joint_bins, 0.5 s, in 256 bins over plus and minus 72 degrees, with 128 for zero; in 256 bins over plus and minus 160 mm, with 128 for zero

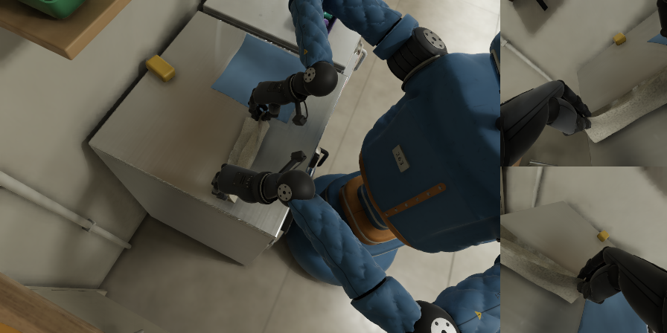R joints 118 58 -102 137 67 -103 119, 455 -284 923, -2 2 -100, 72 -69 -3, 0, tips 18 43 121, 25 59 125, 6 59 125, -13 52 121. L joints 106 7 -96 85 -117 52 -130, 602 -117 923, 11 -9 -99, -77 63 -15, 0, tips 15 -37 124, 24 -53 126, 6 -54 126, -13 -48 121. Torso joints 249. Camera 694 107 1618, -21 -34 -92, -94 32 9

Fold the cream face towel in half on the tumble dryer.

119 122 122 134 120 129 143 0 128 128 128 128 128 128 128 128 128 128 128 128 121 136 123 143 111 125 141 0 128 128 128 128 128 128 128 128 128 128 128 128 129
